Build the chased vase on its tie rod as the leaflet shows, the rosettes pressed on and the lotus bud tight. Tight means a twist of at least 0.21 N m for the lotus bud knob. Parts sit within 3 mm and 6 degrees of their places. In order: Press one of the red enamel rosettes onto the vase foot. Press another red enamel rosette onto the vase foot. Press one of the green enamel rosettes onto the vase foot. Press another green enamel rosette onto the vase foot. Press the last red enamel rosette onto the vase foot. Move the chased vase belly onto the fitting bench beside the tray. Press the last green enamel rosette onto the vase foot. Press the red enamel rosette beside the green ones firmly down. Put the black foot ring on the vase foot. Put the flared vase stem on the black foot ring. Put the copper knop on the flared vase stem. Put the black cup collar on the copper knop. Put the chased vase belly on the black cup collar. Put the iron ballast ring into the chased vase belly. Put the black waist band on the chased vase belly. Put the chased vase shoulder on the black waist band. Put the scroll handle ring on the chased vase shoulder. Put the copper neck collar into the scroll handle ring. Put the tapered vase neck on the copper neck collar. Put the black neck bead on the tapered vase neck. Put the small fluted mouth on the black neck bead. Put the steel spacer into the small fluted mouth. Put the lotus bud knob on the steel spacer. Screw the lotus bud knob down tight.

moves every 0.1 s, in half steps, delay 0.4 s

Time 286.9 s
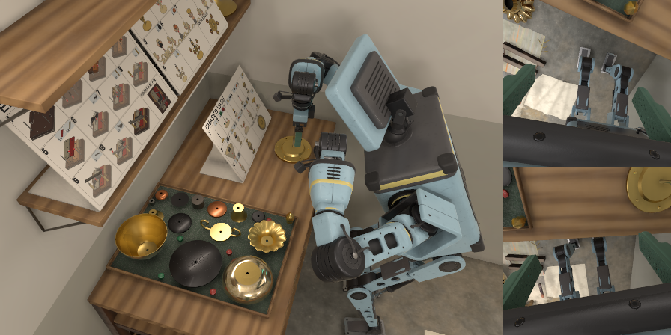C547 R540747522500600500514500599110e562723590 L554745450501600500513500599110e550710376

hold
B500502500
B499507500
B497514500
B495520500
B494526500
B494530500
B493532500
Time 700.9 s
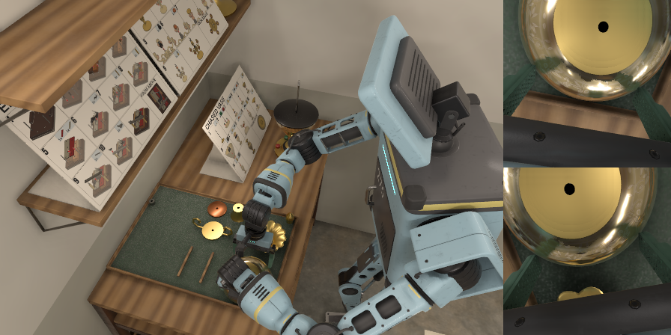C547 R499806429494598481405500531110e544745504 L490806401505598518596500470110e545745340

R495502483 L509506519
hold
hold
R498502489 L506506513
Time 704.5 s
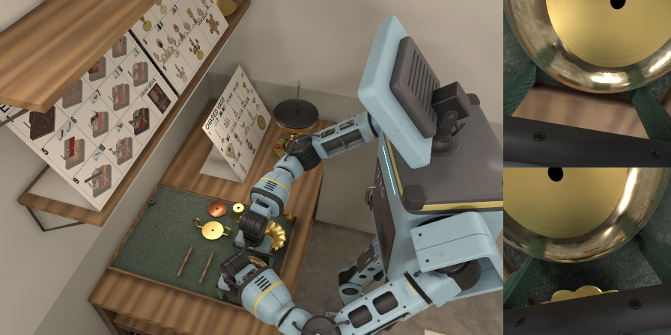C547 R500811433500600501405500531109e543744496 L488811396500600498595499470110e543744343

R500504500 L500504500
R500504500 L500504500500498500500
hold
hold
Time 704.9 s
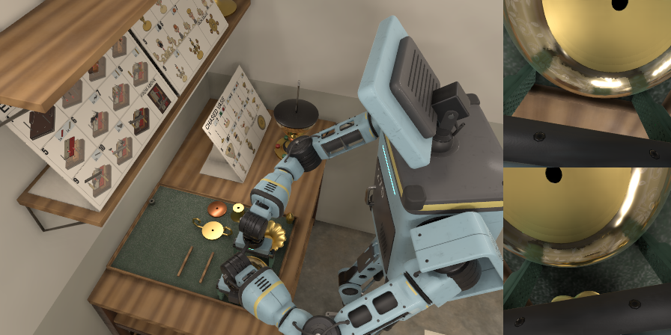C547 R500813433500600501405500531109e543744495 L488813396500600498595500470109e543745344

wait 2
R499504498 L501504502
R498504491 L504504507
R495504486 L506504513
R495504483 L506504516
R494504481 L506504519
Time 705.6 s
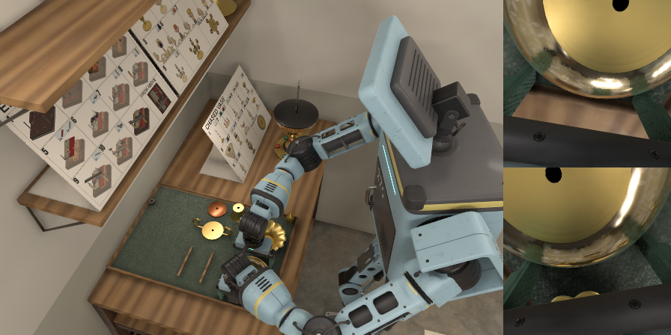C547 R500813433500600501405500531109e543744495 L488813396500600499596500470109e543745344

R493504477 L507504523
R492504475 L507504526
R492504473 L508504527506502498500
hold
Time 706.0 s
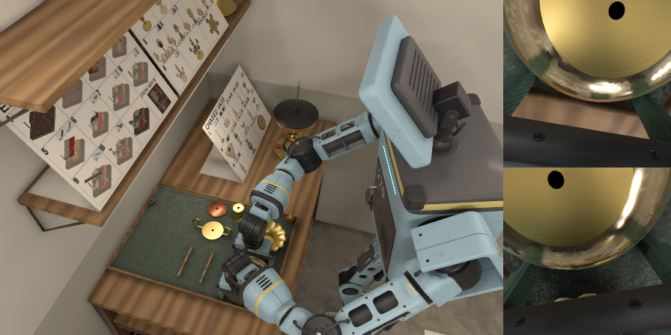C547 R500813433501600503405500531110e543744493 L489813397499600497596500471110e543745345

R491504471 L509504529
hold
R492504470
hold
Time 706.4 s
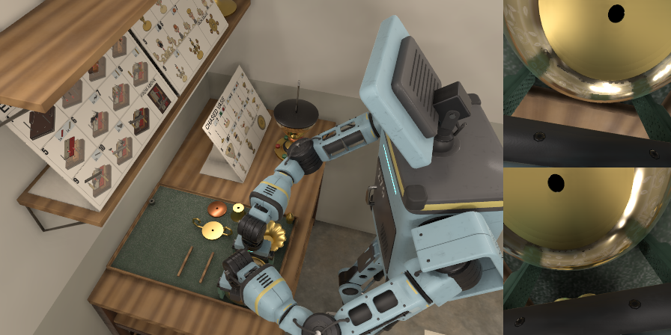C547 R500812433502600505405500531110e543743491 L489813397498600495596500471110e543745345

L508504530
hold
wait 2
L509504532
hold
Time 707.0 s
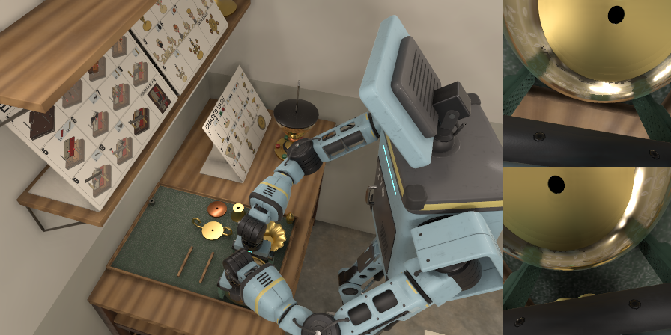C547 R500812433502600506405500531110e543743491 L489813397498600494596500471110e543745346

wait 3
R492502470 L509502532
R492500470
R492498470 L508500530
R492496470
R492494470 L509498532
R492492470
R492490470 L512496532
R495488470 L513496533
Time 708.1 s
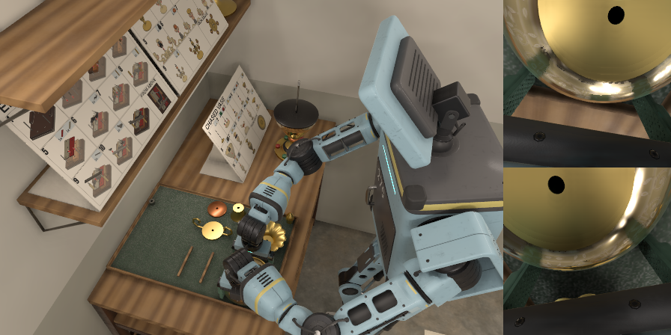C547 R500812432502600506405500531110e543743491 L489813397498600494596500471110e543745345

hold
R495488470 L513496536
hold
hold
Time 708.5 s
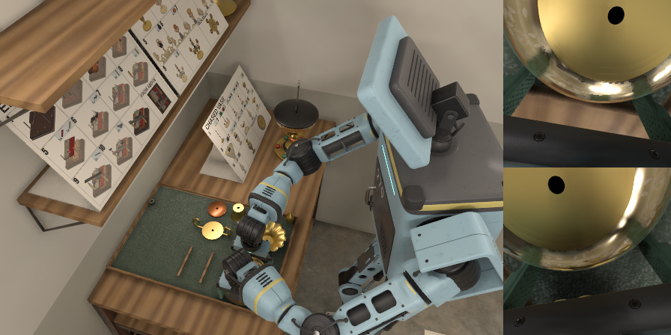C547 R499812432502600506405500531110e542743491 L488813397498600494596500471110e543745345

R495490467
hold
hold
hold
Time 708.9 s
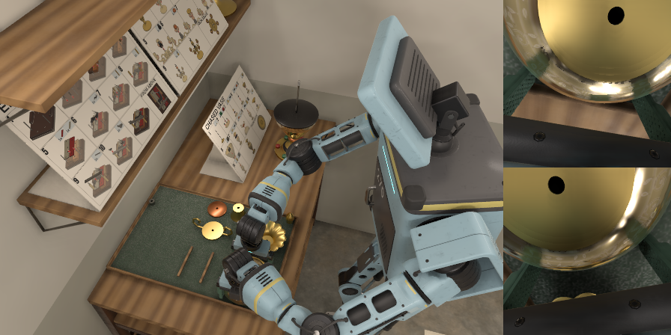C547 R499812432502600507405500531110e542743491 L488812397498600493596500471110e543745346

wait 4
R494488468 L513494536
R494486468
R494484468 L512492535
R495484467 L515492535
R494482468 L513490536
R494482468 L512490535
R494482468 L512490535
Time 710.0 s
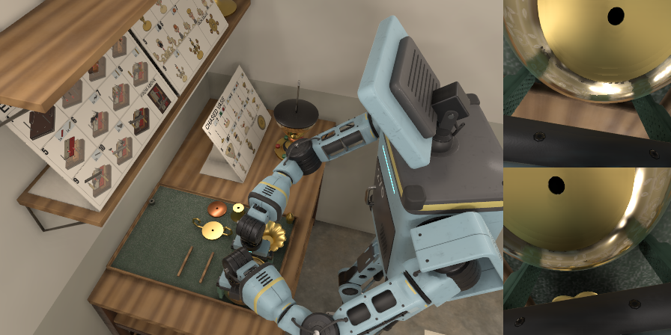C547 R499811432502600507405500531110e542743491 L488812397498600493596500471110e543745345

R494484468 L512490535
R494484468 L512490535
R494484468 L513490536
R495484470
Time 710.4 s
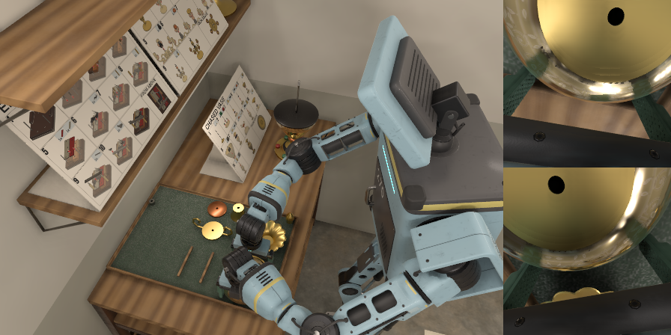C547 R499810432502600507405500530110e542742491 L489810397498600493596500471110e542744345

L512494535
R494488468 L512494535
hold
hold
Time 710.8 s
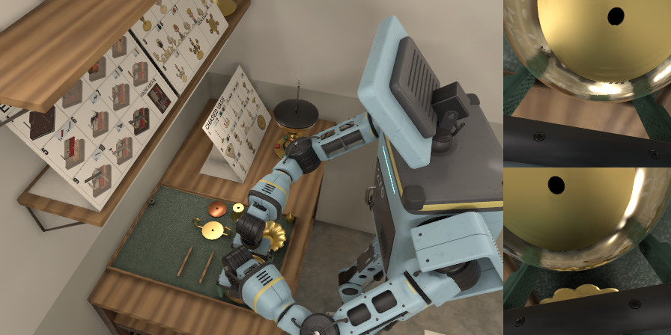C547 R499808432502600507405500530110e542742491 L489809397498600493596500471110e542744345

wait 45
R495488467 L513494533
R498486467 L516494534
R499484466 L518492532
R501484465 L519492531
R505486463 L524492530
R508488464 L525492529
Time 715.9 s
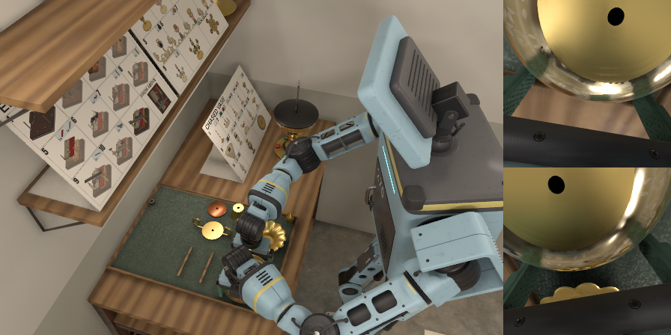C547 R500808432503600507405500530110e542742492 L489809396498600493596500471110e542744344

R509488462 L526494530
R508488461 L527496527
R509490462 L527496527
R509490462 L527496527
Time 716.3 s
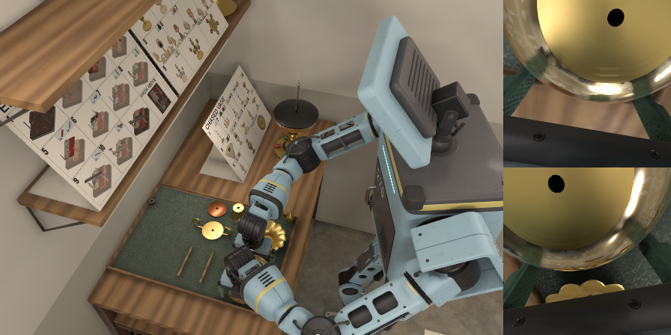C547 R502807431502600507405500531110e542742492 L491808396498600493596500471110e543744342

R509490462 L527496527
R509490462 L527496527
R509488462 L527496527
R509488462 L527496527
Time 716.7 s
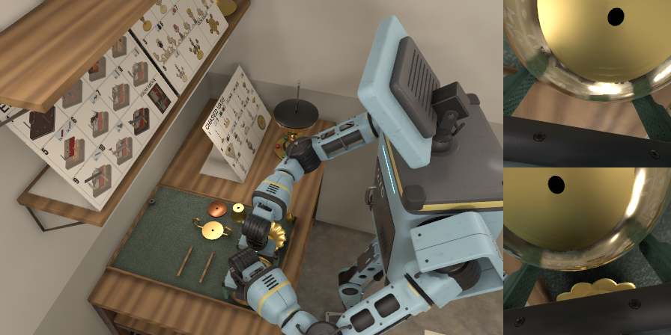C547 R505807430502600507405500531110e542743492 L494808394498600493596500471110e545744339

R509490462 L528496526
R509490462 L528496526
R509490462 L527498527
R508490464 L527498527
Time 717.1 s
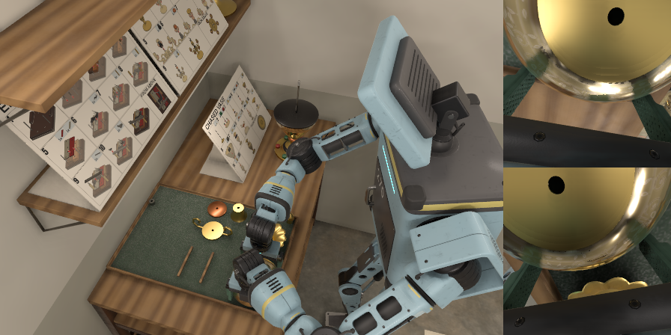C547 R508807428502600507405500531110e543744492 L497808393498600493596500471110e547745336

R511490464 L528496526
R511490464 L528496526
R508490464 L527496527
R508488464 L525496526
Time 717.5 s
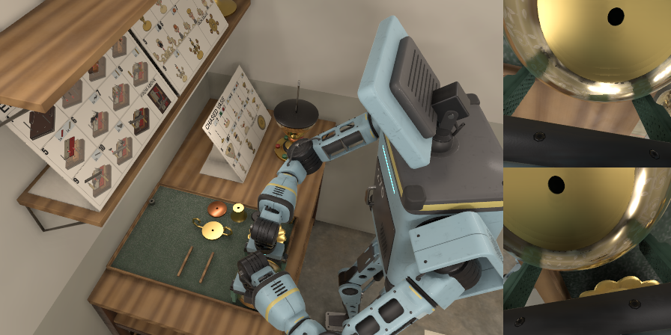C547 R511807427502600507405500531110e544745492 L500808391498600493596500471110e548745334

R509488462 L527496524
R511490464 L528498526
R511492464 L528498526
R508492464 L525498526
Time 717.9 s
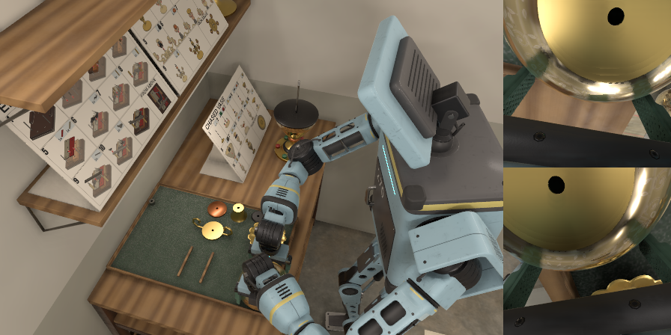C547 R514807425502600507405500531110e544746492 L503808390498600493596500471110e550745331

R508492464 L525498526
R506492465 L524500527
R505492466 L522500528
R501490467 L519498528
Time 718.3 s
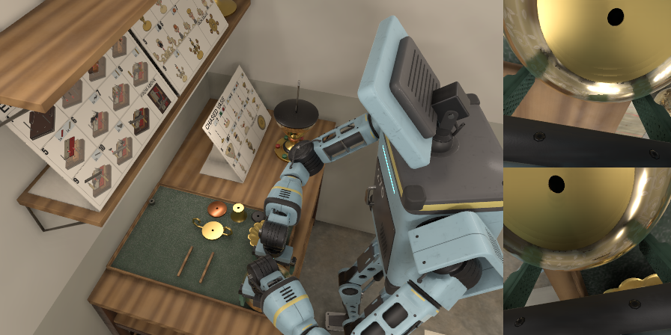C547 R517807424502600507405500531110e545746492 L506808388498600493596500471110e552746329

R498490470
hold
hold
hold
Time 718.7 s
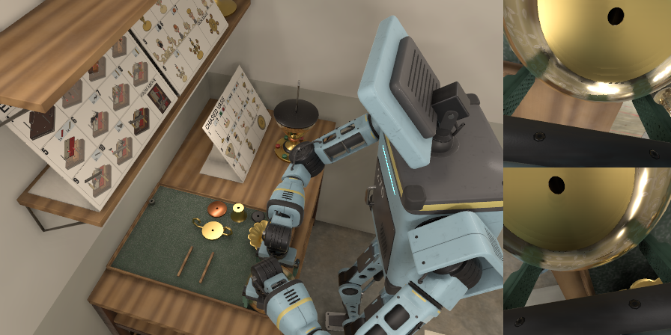C547 R520808423502600507405500531110e545748491 L509808387498600493596500471110e553746327

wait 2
R495490470
L512498532
hold
R496492471 L513500533
L512500532
R495492470 L512500532
R495492470 L512498532
R496494471 L512500532
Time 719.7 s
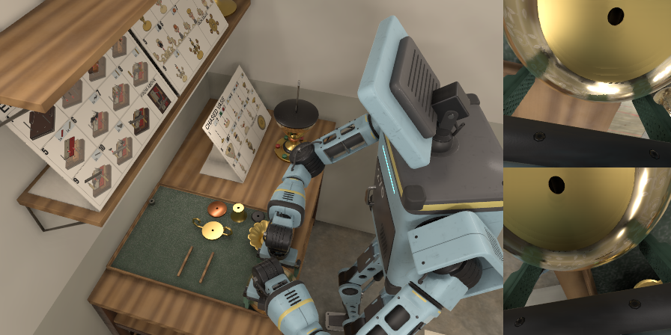C547 R520808422503600507405500531110e546748491 L509809387498600493596500471110e553746327

hold
R493492471
R493492471 L511498533
L512500532
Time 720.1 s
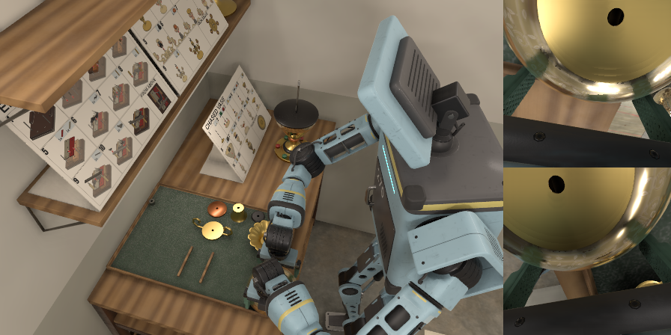C547 R521809422503600507405500531110e546748491 L510809387498600493596500471110e554746327

R495492473
R493492471 L512498532
R493494471 L511498533
L512500532
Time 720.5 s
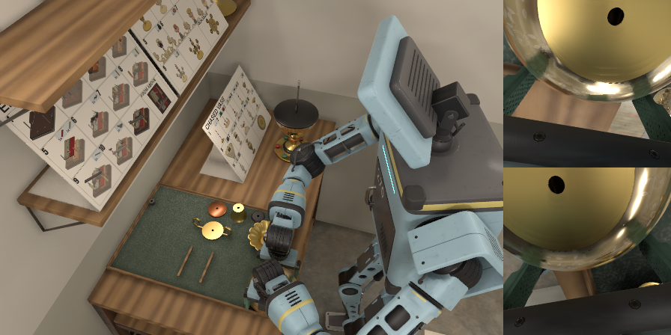C547 R521809422503600507405500531110e546748491 L510810387498600493596500471110e554747327

R496492471
R496492471 L512500532
hold
R500500500500500500500 L500500500500500500500
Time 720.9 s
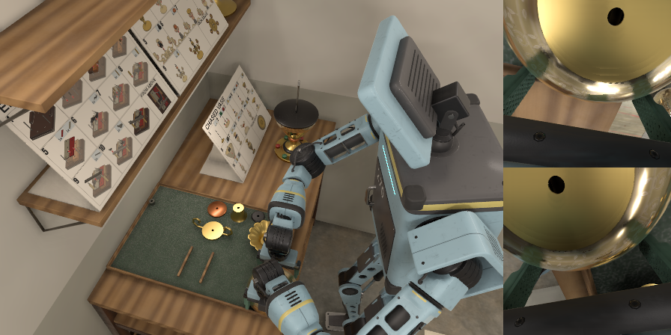C547 R520810422502600507405500531110e546748491 L509810387498600493596500471110e554747327

hold
hold
hold
hold
R500498500 L499498498
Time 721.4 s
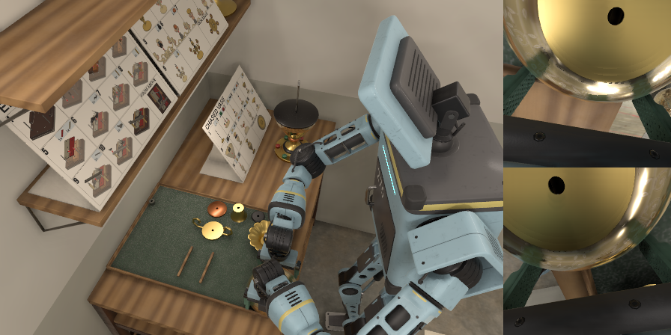C547 R521810423503600508405500530109e546748490 L509810386498600492596500471109e554747327

R501498502496500501500 L497496497503502500500
R502498506496502501500 L496494495
R504498505494504502500 L496494495503504500500
R504498502494506502500 L496496498506506498500
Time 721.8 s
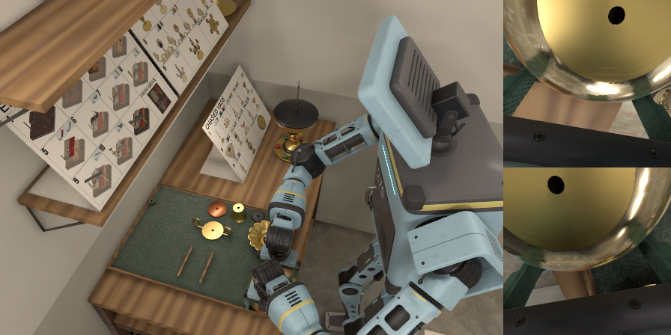C547 R521810422502600507405500531110e546748491 L510810387498600493596500471110e554747327

R506498500494506502500 L494498500507508496500
R506498500493508504500 L494498500506508498500
R506498500493510504500 L494498500506508498500
R506498498494510502500 L493498501507508496500
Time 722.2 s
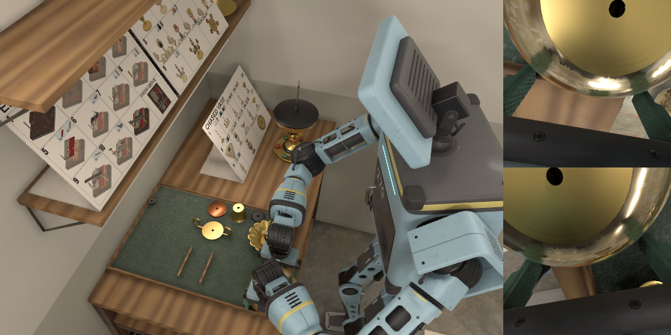C547 R521810423501600503405500532109e547749494 L509809386498600495595500469110e554746325

R507498496494508502500 L493500504507510496500
R506500498493508504500 L494500502507510499500
R506500500493508504500 L494500502507508499500
R506500498491508502500 L494498502507508496500
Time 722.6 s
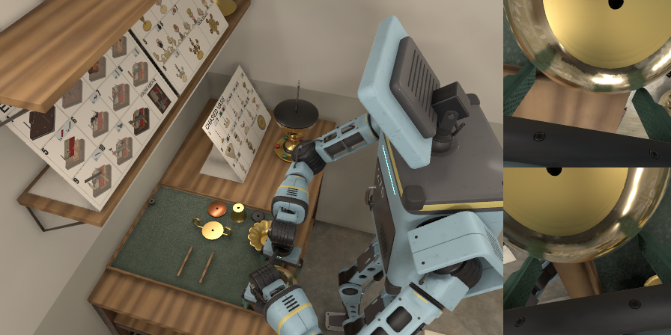C547 R523809423499600498408500538109e548751498 L508809386500600500593500463110e554745325

R505500496491508502500 L494498502507508496500
R503500497493508504500 L495500504507508496500
R503500497493506504500 L497502503509506495500
R503502497493504504500 L498502504509504495500
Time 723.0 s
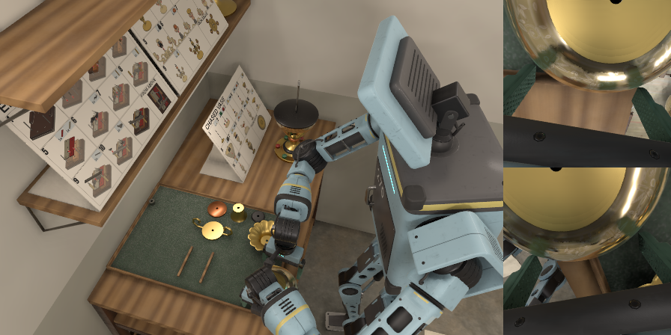C547 R524809423496600493410500544109e550753501 L506809386503600506590500457110e554745324

R503502497493504504500 L498502501507504496500
R503502497494504502500 L498500501504504499500
L498500501502502499500
hold
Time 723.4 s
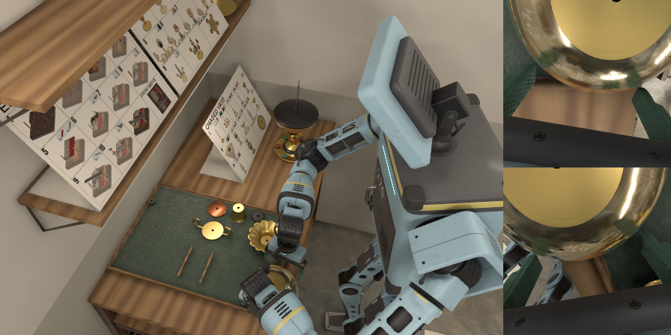C547 R525809422493599487413500549109e552755503 L505809387507599512588500452110e554745325

hold
hold
hold
L500502500
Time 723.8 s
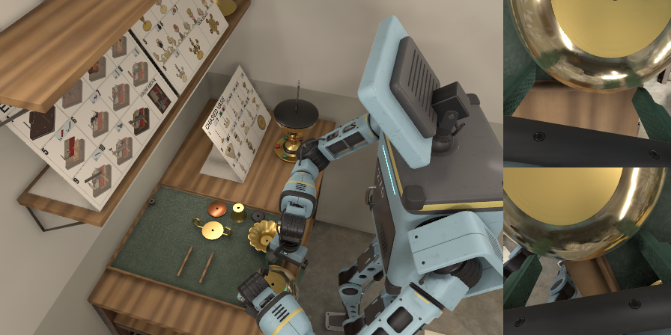C547 R525809422491598484414500551109e553756504 L505809388508599514587500450110e554745325

R499502498 L500504500
R499506498 L500506497
R499508498501500502500 L500506497
R499508498 L500508500
R500506500 L498508501
R500506500 L500508500
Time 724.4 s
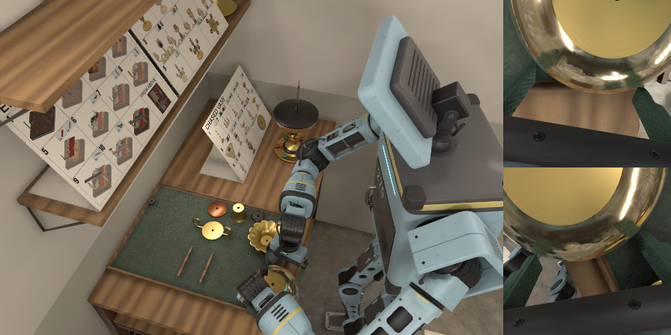C547 R525809421491598484414500551109e552756504 L505810388508599514587500450110e554745325

L501506502
L501504502
R500502500 L500502500
hold
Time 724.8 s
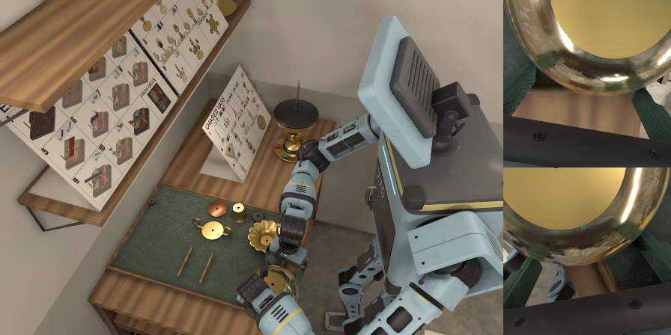C547 R525811421491598485414500551109e553756503 L505811387508599514587500450110e554746325

hold
hold
R497500497 L501500502
R495500491 L504500507
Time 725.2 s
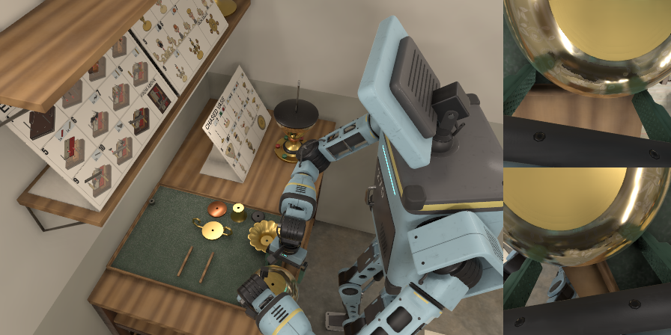C547 R525812421491598485414500551109e553756503 L505812388508599514587500450110e554746325

R492500488 L508500512
R492500488 L508500512
R492498485 L509500513
L509500516
R492498485 L510500518
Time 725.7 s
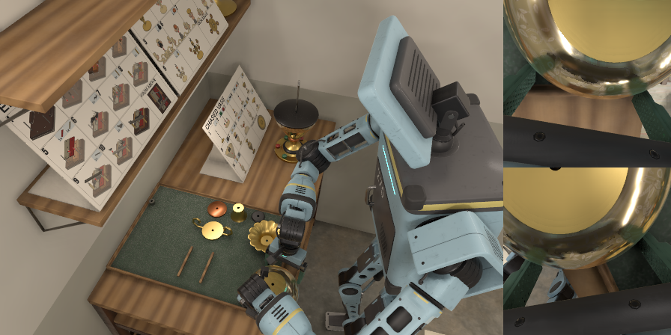C547 R524812420491598485414500551110e553756502 L506812388508599514587500450110e554746326

hold
hold
hold
hold
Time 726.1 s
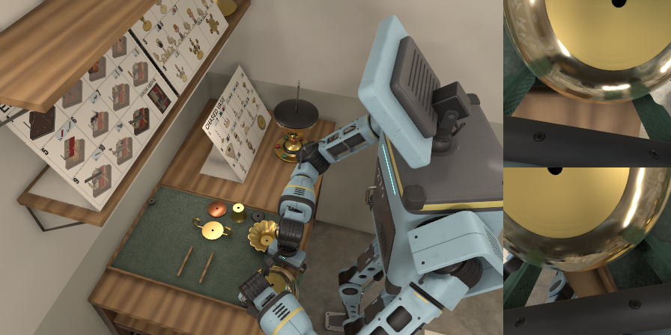C547 R524812420492599487414500550110e552756501 L506812388507599513587500451110e554746326

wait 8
R494494487 L510498518
R492490485 L510496518
R492486485 L509494519
R492482485 L509490519
R494482487 L512490519506502498500
R494480487 L512488519
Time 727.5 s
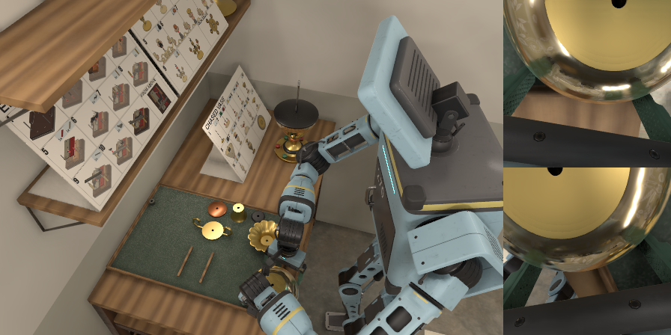C547 R524812420492599487414500550110e552756500 L506812388507599512587500451110e554746326

R491478487 L510486520
R488476489 L507482523
R488474495 L505478527
R486474499 L502478530
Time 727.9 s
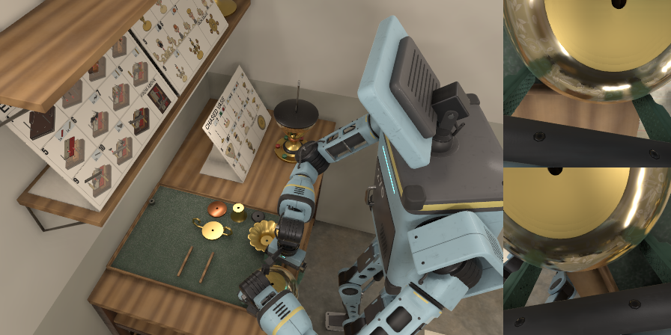C547 R524809420492599487414500551110e552755501 L506810388507599512587500451110e554745325

R485474498 L501478531
R485474498 L502478530
R485474498 L502478530
R485476498 L502482530
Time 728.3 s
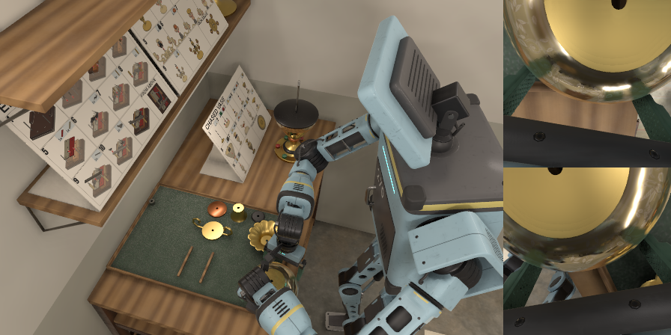C547 R523805421492599487414499550110e550754502 L504806390507599512587500451110e552744326

R486478496 L504486529
R489482494 L506488524
R489484491 L507490523
L509492522
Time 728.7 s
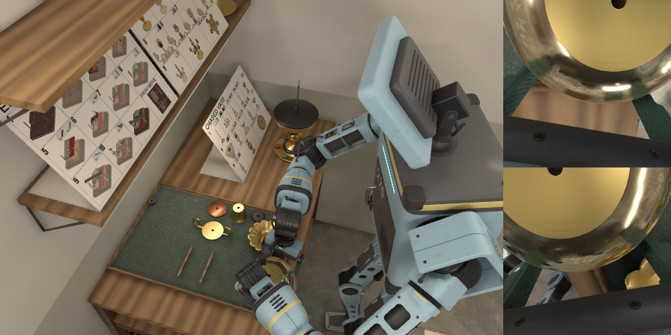C547 R521801424492599487414499550110e549752504 L503802392507599512587500451110e550743328

hold
hold
R494492487
hold
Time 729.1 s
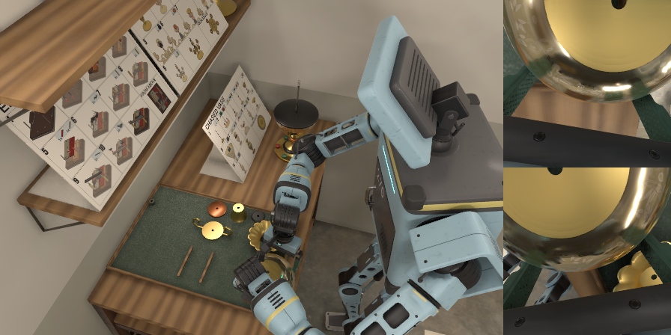C547 R520799425492599487414500550110e549751505 L502800393507599512587500451110e549742329

hold
L510500518
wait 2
R491490487 L509496519
R489484488 L506490522
R484474490 L501480523
R482466492 L499470523
R478458493 L496462525
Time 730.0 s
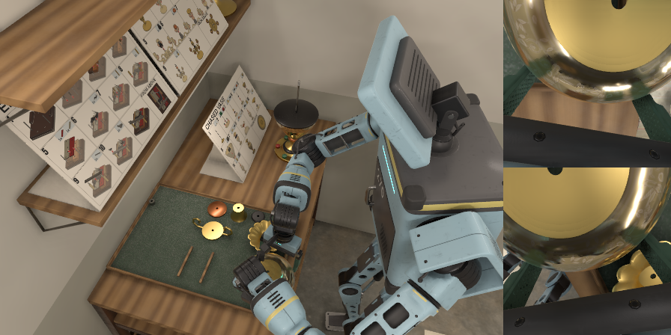C547 R520799425492599487414500551110e549751505 L502800393507599512587500451110e549742329

R476454494 L493456528
R475450496 L491454526
R475448496 L491452526
R475448496 L491454526
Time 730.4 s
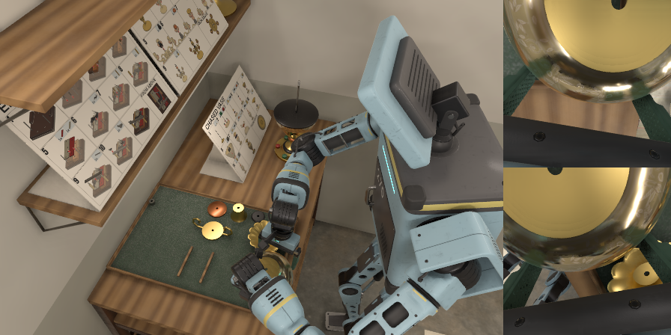C547 R518794426492599487414500550110e547748506 L500795394507599512587500451110e547740330

R475448496 L491452526
R476446494 L493452525
R478448496 L493450525
R478448496 L493452525
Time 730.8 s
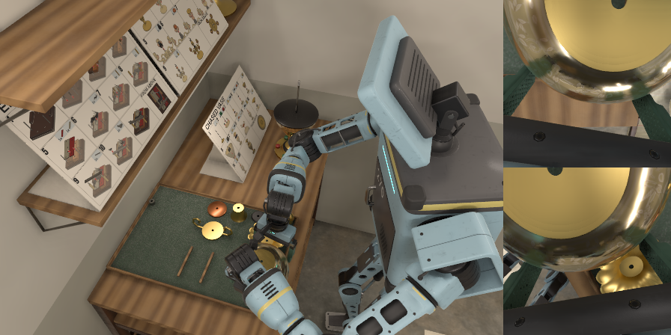C547 R515786427492599487414500550110e545745506 L496787396507599512587500451110e544737331

R478448496 L493450525
R479448494 L494452524
R479448494 L493452522
R479448494 L493450522
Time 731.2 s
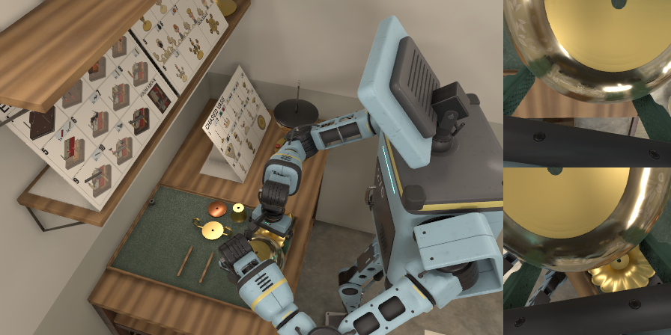C547 R511775429492599487414500550110e541739506 L492775397507599512587500451110e540732335

R479448494 L494450524
R480448496 L494452524
R480448496 L494450524
R482448495 L496450522
